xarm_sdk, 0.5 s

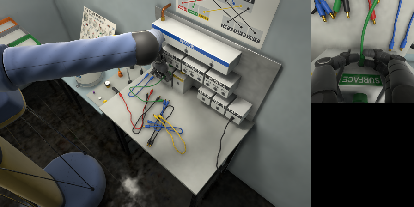R 902 -188 881, 18 1 -98, -8 100 0, 6, tips 0 -17 158, 15 9 161, -15 14 161. Base. Camera 255 -969 1961, 35 49 -80, 76 -64 -6
arm.set_servo_cartesian([901.9, -187.6, 881.2, -179.9, 10.4, -175.4])
arm.set_gripper_position(36)
arm.move_thumb(0.0, -17.0, 158.3)
arm.move_index(15.2, 9.4, 160.6)
arm.move_middle(-15.2, 14.3, 160.7)
base.move(0.0, 0.0, 0.0)

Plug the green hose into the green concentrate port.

arm.set_servo_cartesian([902.4, -187.5, 880.5, -180.1, 10.0, -175.4])
arm.set_gripper_position(0)
arm.move_thumb(0.0, -8.2, 153.7)
arm.move_index(15.2, 1.7, 156.2)
arm.move_middle(-15.2, 7.1, 157.2)
